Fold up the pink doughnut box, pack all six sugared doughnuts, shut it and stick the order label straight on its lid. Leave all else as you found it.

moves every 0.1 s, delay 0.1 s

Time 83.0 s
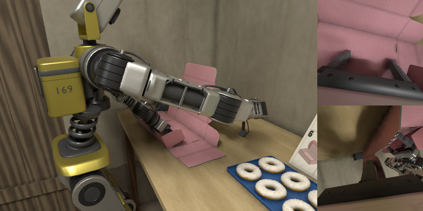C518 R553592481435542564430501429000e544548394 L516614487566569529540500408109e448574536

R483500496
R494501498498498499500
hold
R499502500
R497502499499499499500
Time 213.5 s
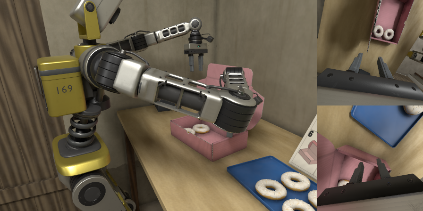C518 R566592435500600500460500408038e541542367 L547548528501599485414493450044e477511540

R518504453
R518508453500501500500
R519510453500501500500
R519510453500502500500
R519509453
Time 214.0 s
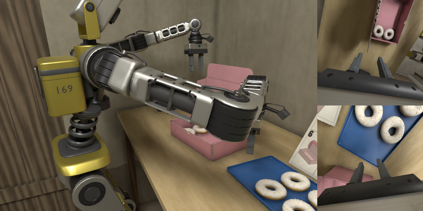C518 R575596409500600500457500410038e533538350 L547548528501599485414493450044e477511540

R518508453500501500500
R516509456500501500500
R510515473
R504519491
R500519500
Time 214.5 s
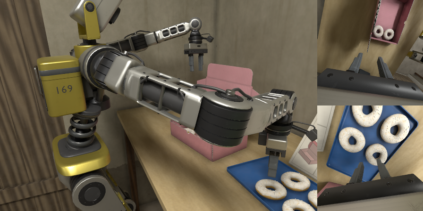C518 R581603392500600500456500410038e528536343 L547548528501599485414493450044e477511540

R500515501
R500509501
hold
R500500500
hold
R500501500
R500506501
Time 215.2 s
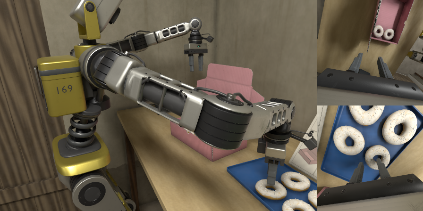C518 R581607392500600500456500410038e529538344 L547548528501599485414493450044e477511540

R500511501
R500512501
R500511500
R500508500
R500505500
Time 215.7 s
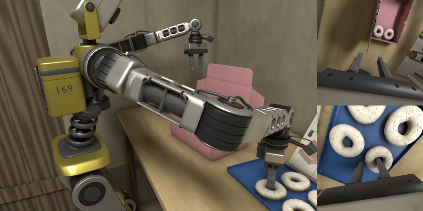C518 R581613392500600500456500410038e529540345 L547548528501599485414493450044e477511540

R500503500
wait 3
R500499500500500500497
R500499500500500500509
hold
R501500500500500500497
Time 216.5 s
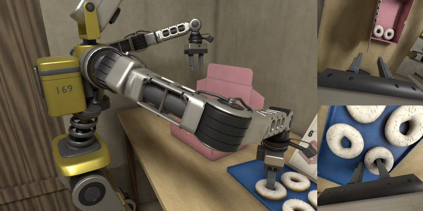C518 R581614392500600500456500410037e529540345 L547548528501599485414493450044e477511540

hold
hold
R500500500500500500497
hold
R500500500500500500497
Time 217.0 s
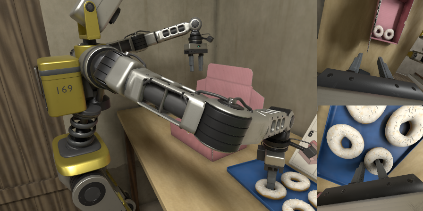C518 R581614392500600500456500410031e529540346 L547548528501599485414493450044e477511540

hold
hold
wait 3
R499493501
R499485502
R498473507
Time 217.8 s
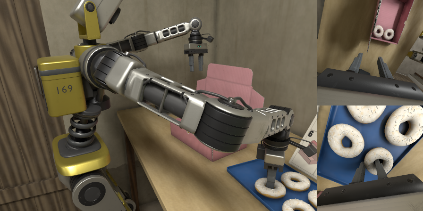C518 R581611393500600500456500410029e529539345 L547548528501599485414493450044e477511540

R494467514500501500500
R490471525500502500500
R486480535500502501500
R484485541500502501500
R483485541500502500500
